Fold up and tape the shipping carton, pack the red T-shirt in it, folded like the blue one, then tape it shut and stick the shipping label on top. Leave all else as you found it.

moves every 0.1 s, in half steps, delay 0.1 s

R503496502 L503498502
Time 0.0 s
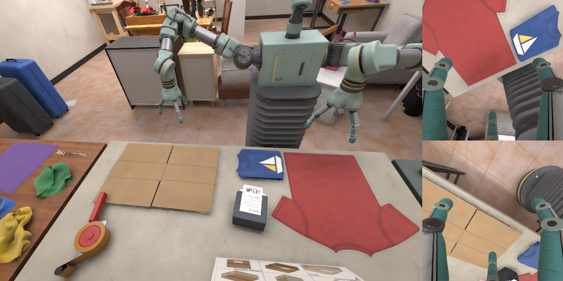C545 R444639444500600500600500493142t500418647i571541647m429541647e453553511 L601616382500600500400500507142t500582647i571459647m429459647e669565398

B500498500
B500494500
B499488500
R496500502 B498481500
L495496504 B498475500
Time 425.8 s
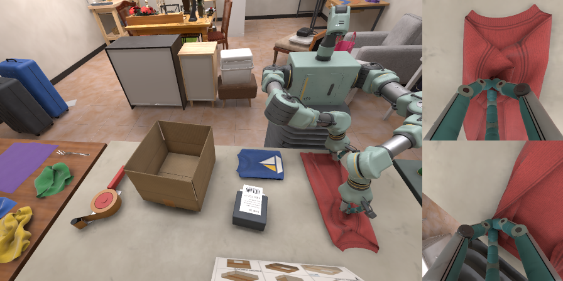C545 R639681399537593497407537509000t500495647i505503647m490506646e554598388 L618677331518597485411510455000t500506646i504495647m491493646e666601376

hold
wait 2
Ri468482470m531481474 Li469521469m531519473
R499498502t500517487i478488481m521487483 Lt500485489i479515480m521514483
Rt500494497i501501495m501498496 Lt500506498i502502495m501502496
Rt500480499i518511499m486507500 L501496503t500521500i519492499m486493500
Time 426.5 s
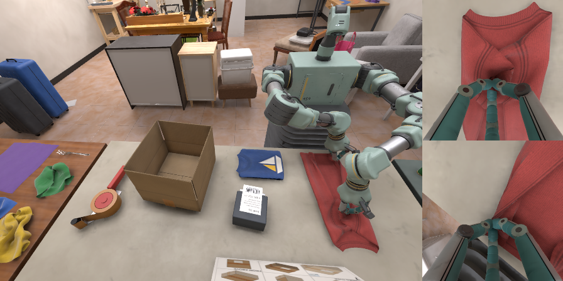C545 R639682399537593497407537509000t500494647i506502647m490506646e554598388 L618678331518597485411510455001t500507646i505495647m491494646e666602376

Ri521513501m483509502 Lt500523501i522489500m483491501
Rt500481501i520513502m483510503 Lt500519502i520489502m482490503
Rt500491500i511507501m492505501 Lt500507501i509495501m492496502
Rt500496500i506504501m498502500 Lt500500501i502499500
Ri504503501 Lt500499500m501501500
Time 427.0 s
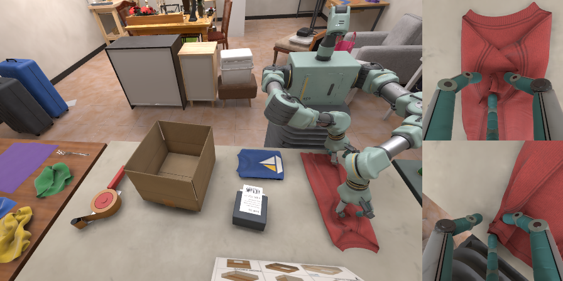C545 R639681399537593497407537509044t500471646i526515646m474515646e554598388 L618678331518597485411510455044t500530647i526485646m474485647e666602376

Rm501500500 L499496502t500495499i494503499m506504498
R499498502501500498500i502502501 L498496503t500493497i490506497m510506496
R496498502 L496496502t500495498i493504498m507504497
R496496502 L495496504t500503501i504498501m496497501
R493496503i501502501 L493494503
R491494503 L491494503
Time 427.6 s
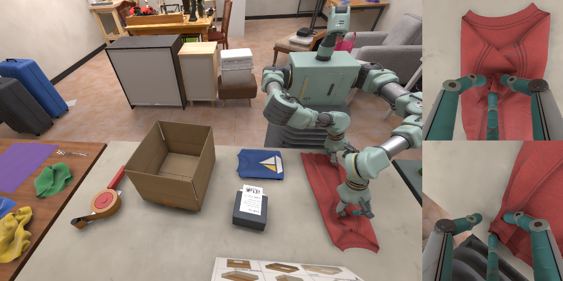C545 R638681399537593498408537509044t500471646i527515646m475515646e553598388 L618678331518597485411510455034t500527646i521488645m479488645e665602376

R488494504i500501501 L489494502
R485494504i499501501 L485496504
R482496505 L479496505
R478498504i498500501 L472496505
R473498504 L465496505
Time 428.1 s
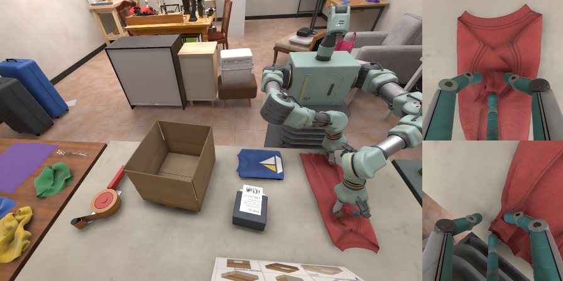C545 R635680400537593498408537509044t500471646i527516647m475515646e549598389 L614677331518597485411510455042t500529647i525486646m475485646e661602376

R468498505 L461496505
R467498506 L462496506
R467496506i500500499 L468496505
R471492504501504503500i500500499 L481492506499498502500
R473486504502508508500 L493484507501496503500
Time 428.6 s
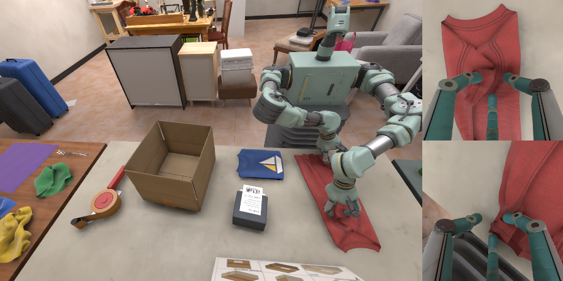C545 R629680400537593498408538509042t500471646i525515648m475515646e543598391 L607677332518597485411510455042t500529647i525486646m475485646e654603378

R476476503504512512500 L501470513501492506500
R479464503506514516500e505454511 L506456519502490508500
R481456504506516516500e507448512 L511448527503490509500
R479454505508518517500e505448513 L513448531503490509500e539476495
R479458505508524513500e497460515 L515454535503488509500
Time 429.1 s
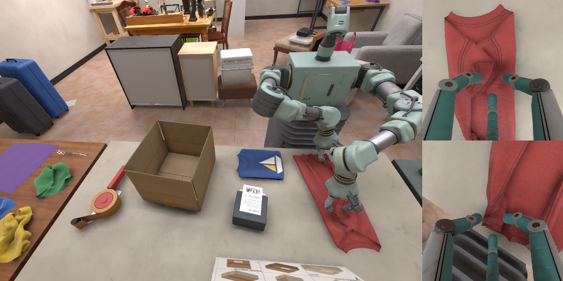C545 R623674400528596498406528519042t500471646i525515647m475515646e542588393 L607670335515598488413506450042t500529647i525486646m475485646e659598377

R476464503508530510500e488470514 L517464536503484509500
R476468503507532507500 L521468541505482511500
R476468500507534505500 L523470547505482511500
R474470502507534505500 L529472554506482509500
R476470500507534505500 L533472559506484509500
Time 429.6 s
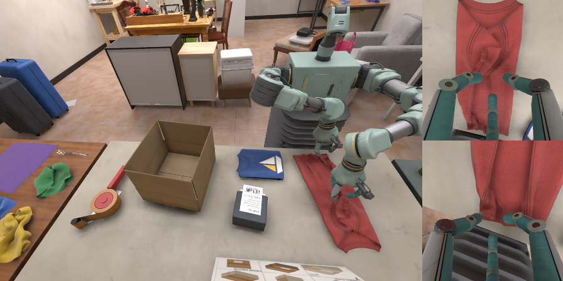C545 R618668400522597498410521539042t500471646i525515647m475515646e540583396 L610663342509599491419502442042t500529647i525486646m475485646e668594377

R476470500505534506500 L537474564506482509500
R477470499507536505500 L540474566505482511500
R477472499507536505500 L544476571505482511500
R475474498507536505500 L548478576507484512500
R475476498505534506500 L550480583508484510500
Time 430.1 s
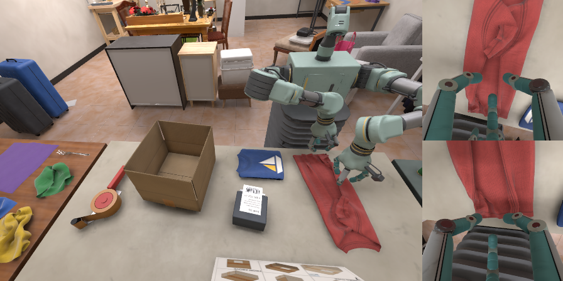C545 R612661399518598497425516564042t500471646i525515647m475515646e535579400 L618658357502600495428498431042t500529647i525486646m475485646e686592378

R475478498505534506500 L554482585506484509500
R476480496507532505500 L555484586506484509500
R477482494507530505500 L554488585506484509500
R479484495505526503500 L550490580505486506500
R481486496505524503500 L545492572505488506500
